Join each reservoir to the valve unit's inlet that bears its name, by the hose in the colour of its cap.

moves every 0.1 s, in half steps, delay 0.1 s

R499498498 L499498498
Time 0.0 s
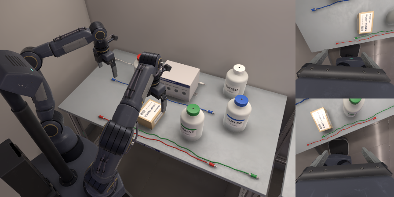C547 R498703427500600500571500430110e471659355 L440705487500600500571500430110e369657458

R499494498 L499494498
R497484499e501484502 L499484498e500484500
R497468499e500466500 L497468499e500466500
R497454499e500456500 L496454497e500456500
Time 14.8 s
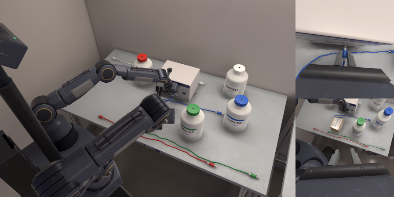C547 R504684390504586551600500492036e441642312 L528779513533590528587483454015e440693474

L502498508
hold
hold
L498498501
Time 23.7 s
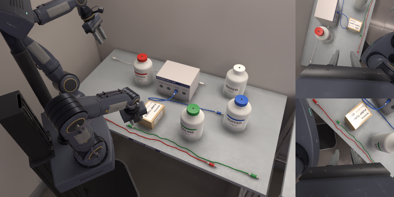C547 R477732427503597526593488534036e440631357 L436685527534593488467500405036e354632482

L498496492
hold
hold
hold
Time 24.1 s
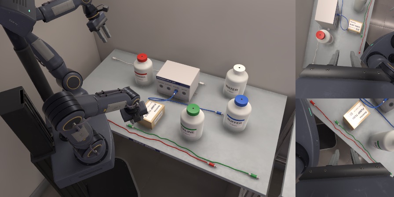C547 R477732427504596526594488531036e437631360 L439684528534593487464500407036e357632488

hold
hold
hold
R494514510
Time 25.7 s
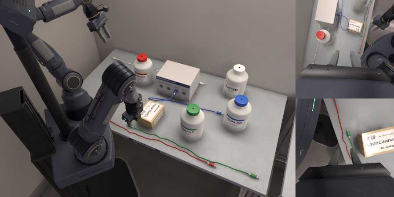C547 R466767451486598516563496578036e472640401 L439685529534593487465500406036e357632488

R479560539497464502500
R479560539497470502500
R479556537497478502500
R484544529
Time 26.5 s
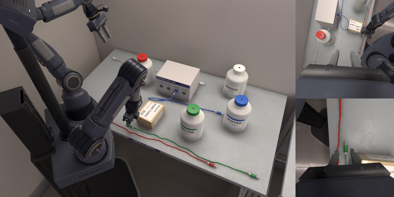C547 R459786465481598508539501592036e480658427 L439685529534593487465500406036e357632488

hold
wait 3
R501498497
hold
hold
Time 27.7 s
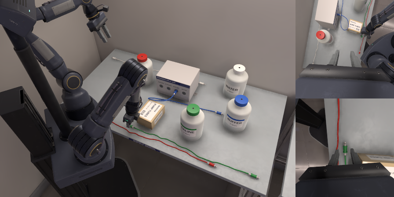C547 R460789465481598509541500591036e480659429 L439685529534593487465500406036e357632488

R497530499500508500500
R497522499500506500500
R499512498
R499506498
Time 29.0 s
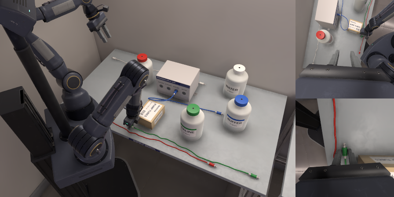C547 R460795465481598510546500589016e481665434 L439685529534593487465500406036e357632488

hold
hold
R499486498
R499468498
R499444498
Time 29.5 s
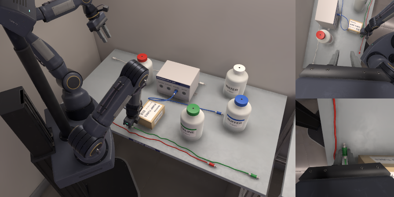C547 R460794465481598510546500589015e481664433 L439685529534593487465500406036e357632488

R499424498
R501414502500510500500e475438447
R507412508500522500500e466438448
R512428518498532501500
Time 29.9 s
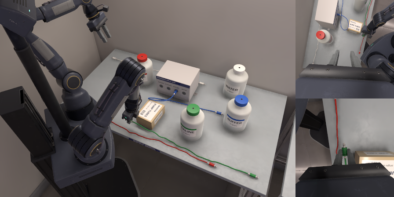C547 R460780465482598511548500587015e478653424 L439685529534593487465500406036e357632488

R524448530498536501500
R530462538500536500500
R535470542502538499500
R537476546500538500500
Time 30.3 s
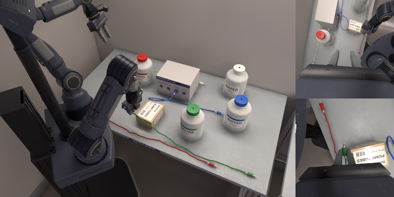C547 R465767471485598514569500573015e472646419 L439685529534593487465500406036e357632488

R536480548500538500500
R538484548502538499500
R538486548502538499500
R538486548500538500500
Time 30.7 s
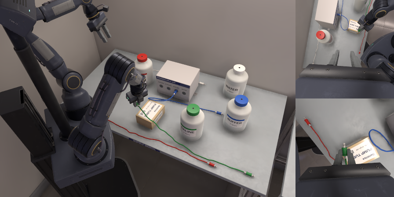C547 R473763482489598518586500551015e470646422 L439685529534593487465500406036e357632488

R538488548500538500500
R541490548502538499500
R538492548502538499500
R538494548499538498500
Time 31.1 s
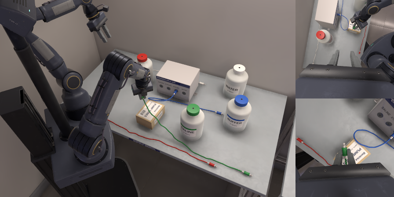C547 R481761492494598520597500525015e467648428 L439685529534593487465500406036e357632488

R539496549499538498500
R538502548502538499500
R540506547502538499500
R539510545500538500500
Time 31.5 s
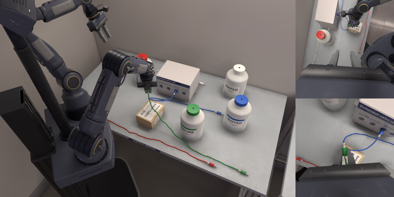C547 R489761503501598521600500497015e465652436 L439685529534593487465500406036e357632488

R535514547500538500500
R533524543502538499500
R531532540502536499500
R528544537502530499500
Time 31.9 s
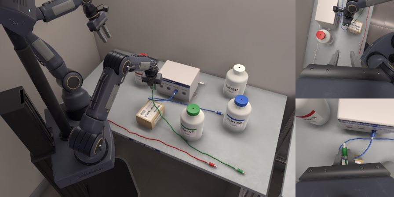C547 R497764513506598520595500469015e463661446 L439685529534593487465500406036e357632488

R523554533502522499500
R515554523500512500500
R509542516
R505528509502502499500
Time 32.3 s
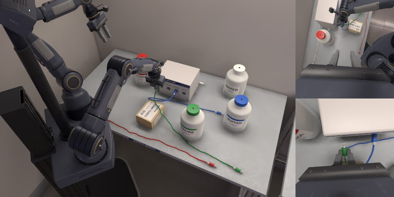C547 R503775520509598518589500454015e464673454 L439685529534593487465500406036e357632488

R502514503
R500506500
hold
hold
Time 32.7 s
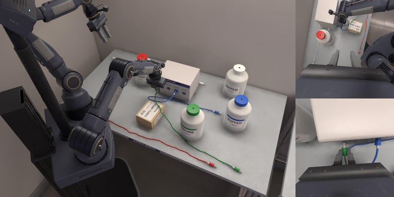C547 R503779522510598519588500453015e464677456 L439685529534593487465500406036e357632488

R501498497
hold
hold
hold
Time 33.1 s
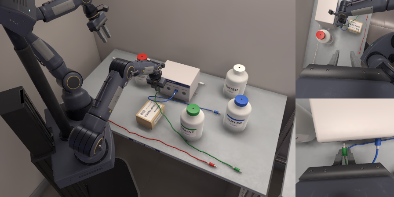C547 R504780522510598519588500453015e465677456 L439685529534593487465500406036e357632488

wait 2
R500498500
R500498504498500501500
R503498505
R503498505
R503498505
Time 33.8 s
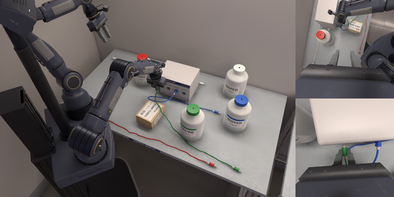C547 R504780523509598518588500453015e465679456 L439685529534593487465500406036e357632488

R503498505
R503498505
R503498505
R502498503
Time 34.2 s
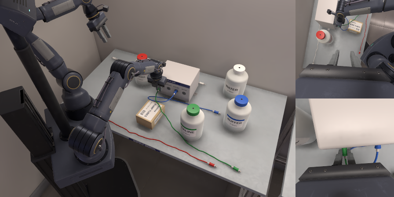C547 R505780524509598518588500453015e465680457 L439685529534593487465500406036e357632488

hold
R500498500
hold
R500498500
R503498505
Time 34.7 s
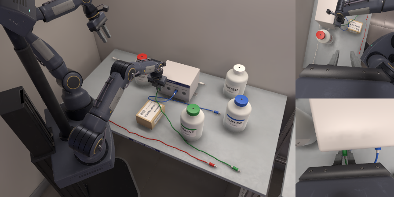C547 R505780525509598518588500453015e465681457 L439685529534593487465500406036e357632488

R506498510
R508498514
R509498516
R508498514
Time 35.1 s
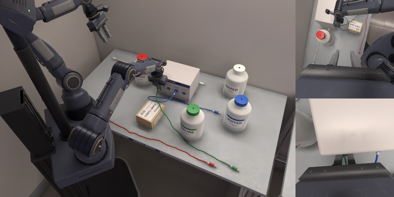C547 R506780526509598517588500453015e466683458 L439685529534593487465500406036e357632488

R508498514
R506498510
R504498507
R502498503
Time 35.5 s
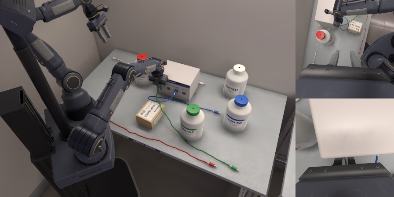C547 R506780527509598516588500453015e466685458 L439685529534593487465500406036e357632488

R499498498
R497498495
R496498493
hold
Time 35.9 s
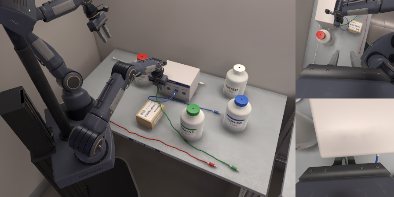C547 R506780527509598518588500453015e466684458 L439685529534593487465500406036e357632488

hold
R498498497500500500500
hold
hold
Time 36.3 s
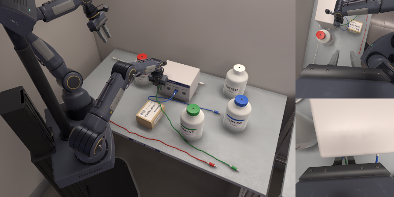C547 R506780527510598518588500453015e466683458 L439685529534593487465500406036e357632488

hold
R499498498
hold
hold
hold
R498498497500500500521
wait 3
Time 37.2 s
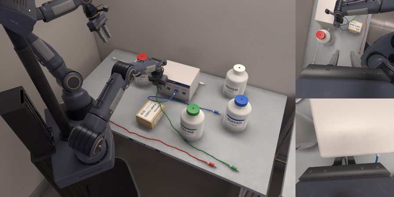C547 R506780527510598518588500453015e466683458 L439685529534593487465500406036e357632488

hold
hold
hold
R498488492
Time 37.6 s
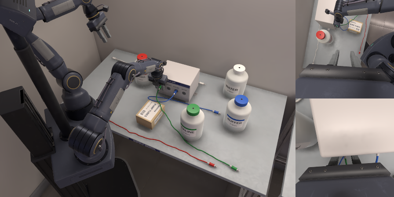C547 R506780527510598518588500453036e466683458 L439685529534593487465500406036e357632488

R492472482
R486450476
R485428474
R491408475500502500500
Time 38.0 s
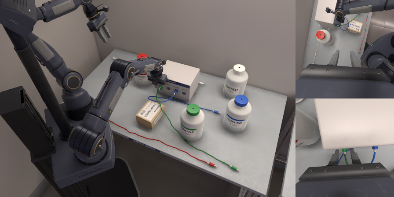C547 R505775525510598518588500453036e465677456 L439685529534593487465500406036e357632488

R499398478500506500500
R514404463500514500500
R530422440499522498500
R542442419501526497500
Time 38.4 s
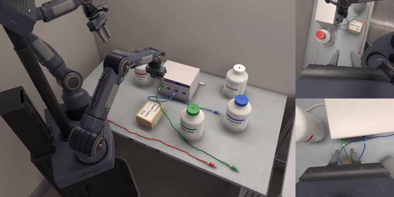C547 R505755519511598518586500449036e462663449 L439685529534593487465500406036e357632488

R546456410501528497500
R547468407501530497500
R549472404501532497500
R549476404501532497500
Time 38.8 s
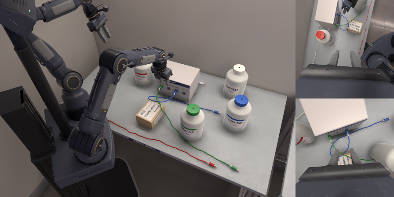C547 R514745502516597516574499432036e461651438 L439685529534593487465500406036e357632488

R550478401499532498500
R547482403498530497500e496476468
R548482405500530496500e495480471
R548480405501532497500
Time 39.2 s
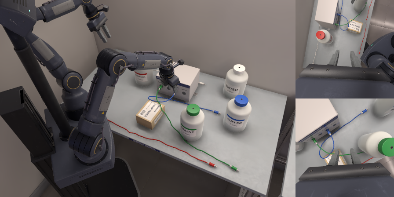C547 R525741482521597512556498417036e461645429 L439685529534593487465500406036e357632488

R550480401501532497500
R548482402501530497500
R548482402500530496500
R547480403500530496500
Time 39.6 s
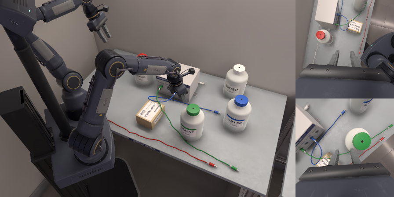C547 R536737462526596507536497407036e462641422 L439685529534593487465500406036e357633488

R548480402501532497500
R548480402501532497500
R549482404501530497500
R547482403501530497500
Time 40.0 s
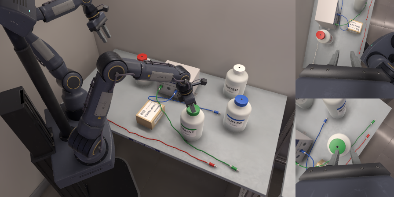C547 R546733441529596501514497401036e464640416 L439685529534593487465500406036e357633488

R548484402501532497500
R547494403500532496500
R548506402500530496500e530516492
R543526409501530497500
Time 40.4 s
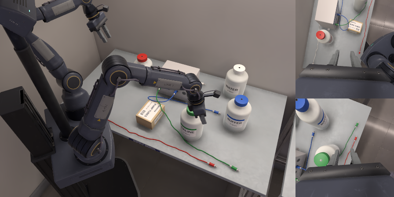C547 R556730421530595495491498400036e469641411 L439685529534593487465500406036e357633488

R540544416501530497500
R531566432500530496500
R524584445500532496500
R514596464501528497500
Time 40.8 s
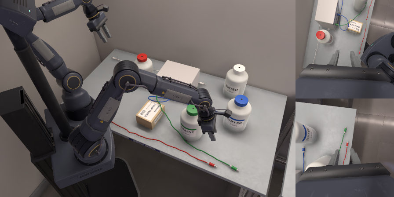C547 R565740404530595489469499405036e478647410 L439685529534593487465500406036e357633488

R508604477501526497500
R503606489501520497500
R500612496501512497500
R497600499501506497500
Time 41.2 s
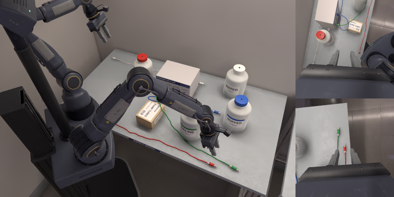C547 R568762398529594483452499412036e488659415 L439685529534593487465500406036e357633488

R497588499
R497572499
R497552499
R498532501
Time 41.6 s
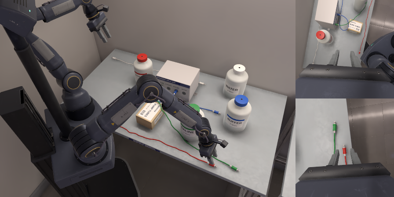C547 R568781398529594483449500414036e496670417 L439685529534593487465500406036e357633488

R499516498
R499506498
hold
hold
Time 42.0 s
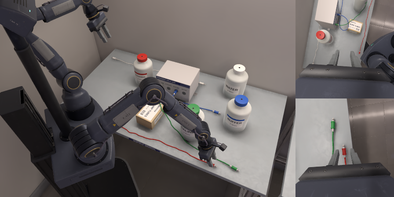C547 R568786398530594483449500414036e497674418 L439685529534593487465500406036e357633488

hold
hold
R498498501
hold
R498498501
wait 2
R497500499
R498508501
R498518501500498500500
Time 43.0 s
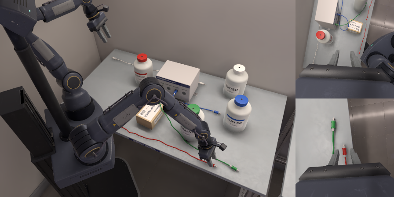C547 R567786398530594483449500414036e497674418 L439685529534593487465500406036e357633488

R498528501
R498532501500498500500
R497528502
R498520501
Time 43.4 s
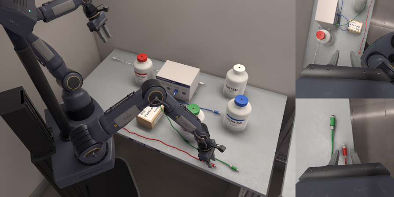C547 R567791399530594483450500413036e499677418 L439685529534593487465500406036e357633488

R498512501500498500500
R498506501
hold
hold
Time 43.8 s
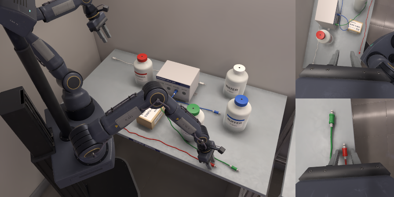C547 R567795399530594483451500413036e500680418 L439685529534593487465500406036e357633488

R499498498
hold
R499498498500500500464
hold
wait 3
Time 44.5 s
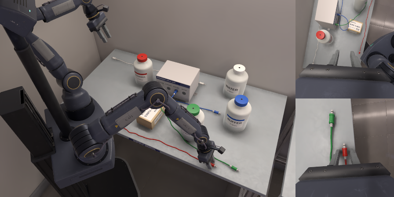C547 R567795399530594483451500413025e500680418 L439685529534593487465500406036e357633488

hold
L498500501
R497484499 L502508515
R497466499 L506516531500498500500
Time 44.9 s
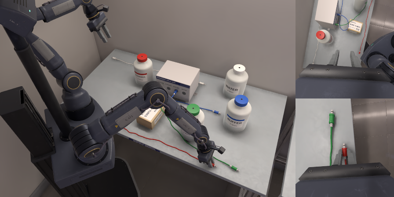C547 R567795399530594483451500413015e500680418 L439685529534593487465500406036e357633488

R500446500 L509524545500490500500
R496434500 L511528553500480500500
R474430507500498500500 L508526548500470500500
R450434517500496500500 L506520540500464500500
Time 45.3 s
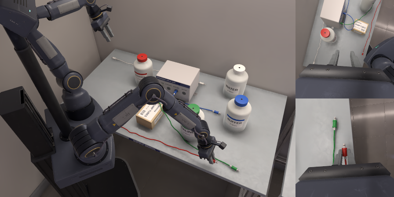C547 R567783400530594483451500413015e497673418 L442690539535593490474499403036e362631492

R435444523500492500500 L502516533500462500500
R428452527500488500500 L504516532500460500500
R426460528500482500500 L506514531502462499500
R423460527500478500500 L506514531502462499500
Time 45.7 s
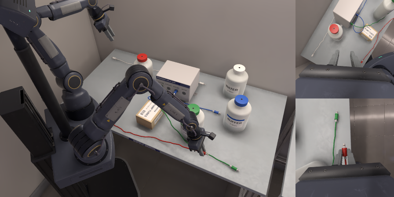C547 R553772405532594486458500409015e486658419 L443694546536593500502499400036e365631493

R423462527498478501500 L505514529500462500500
R422464528498478501500 L503514530500460500500
R423464530501476502500 L503514530500460500500
R423464530501476502500 L503514530500462500500
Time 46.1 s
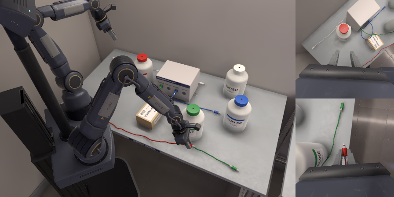C547 R537764411534594491474500403015e473647418 L445697554535593510530499405036e367630495

R423466527500476500500 L505514529500462500500
R424466529500476500500 L503514530500462500500
R422464528500476500500 L503516530500460500500
R422464528500478500500 L502514529500462500500
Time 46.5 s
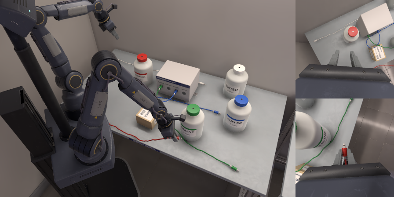C547 R521757417535594497492500400015e460637415 L446701560530593519556499417036e370630498

R424466529500478500500 L502514529500462500500
R424466529499478503500 L502514529502462499500
R423466527499476503500 L504514528500462500500
R422466528500476500500 L504512528500462500500
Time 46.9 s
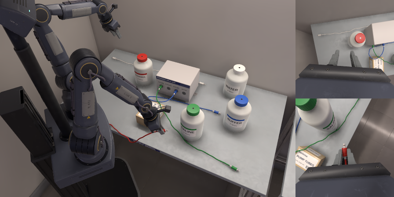C547 R505749424534594503508500400015e444631410 L446704567524593526577499436036e374630502

R424466529500478500500 L502514529501462502500
R425466533500476500500 L500514530500460500500
R429472542500476500500e438494471 L501512527500462500500
R436478554500476500500 L501514527500462500500
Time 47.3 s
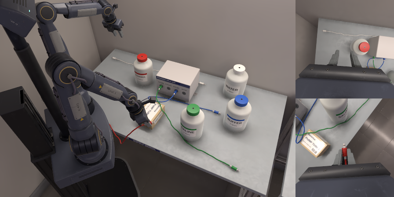C547 R489742431533594509526500403015e428627401 L447708573515594531592499460036e378631508

R457490570500476500500 L504514528502462499500
R479504581501476502500 L502516529500460500500
R504518580501476502500 L503514526500462500500
R520526581503476501500 L503514526501462502500
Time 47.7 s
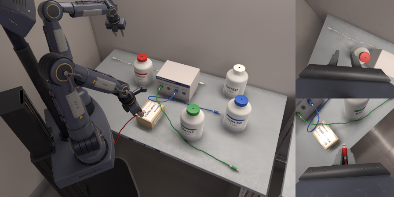C547 R481741446531594514542499409015e422627403 L448711580506594534599499487036e384633514

R531530576503476501500 L501514527501462502500
R537532574501476502500 L501514527500460500500
R538534573502476499500 L503514526500460500500
R538534573502476499500 L502514524500460500500
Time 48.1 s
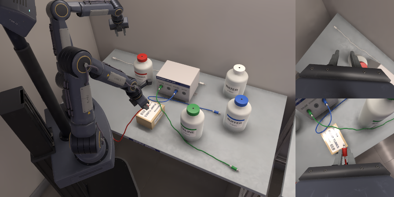C547 R488748462528594519557500418015e434631416 L449714586495594534599499516036e390636520

R537532571502476499500 L502512524500462500500
R537532571501476502500 L502512524500462500500
R538532573503476501500 L502514524500462500500e531524531
R537532571502476499500 L502514524500462500500e531526531
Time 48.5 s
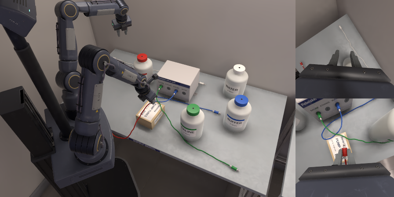C547 R495755478524594524571500429015e447638426 L449718592486594531590500543036e398640526

R536534569502476499500 L502514524500462500500e533526527
R537536571502476499500 L502514524501462502500e538528527
R536536569502478499500 L504514523501462502500
R536538569500480500500 L502514524500462500500
